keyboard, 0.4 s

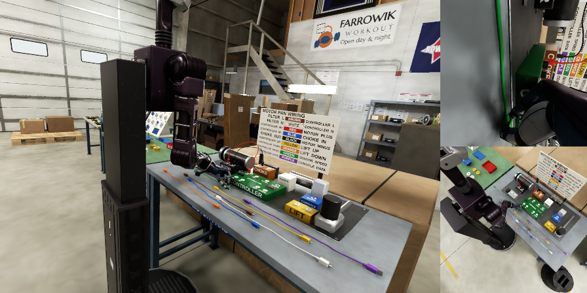R 74 451 997, 50 64 -58, 76 0 65, 3, tips 12 26 105, 14 49 106, 5 36 62, -8 34 55, -18 33 50. Base. Camera 463, 2 24 97, 100 -8 0

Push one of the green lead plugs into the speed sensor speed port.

> x3 thumb 1 10 -4 index 1 -9 -3 middle 0 0 -4 ring 0 -1 -4 little 1 0 -3
